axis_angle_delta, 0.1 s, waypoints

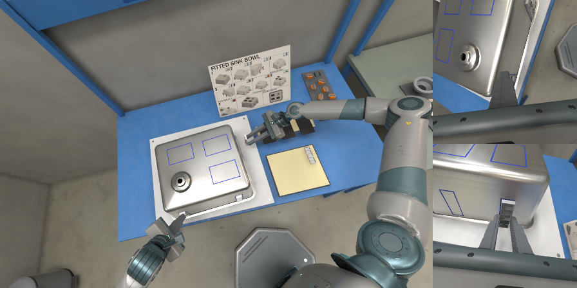R 588 -340 101, 36 71 -61, 89 -46 0, 25. L 508 112 207, 31 -40 -87, -93 5 -35, 0. Base. Camera 311 -39 1018, 37 -17 -91, -67 -73 -13

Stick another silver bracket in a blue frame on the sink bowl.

right position: 1.2 1.9 -2.6; rotation: -0.11 0.08 -0.99 0.3; gripper: 0.0
left position: 0.0 0.0 0.1; rotation: 0.00 0.69 0.72 0.4
base: 0.0 0.0 0.0
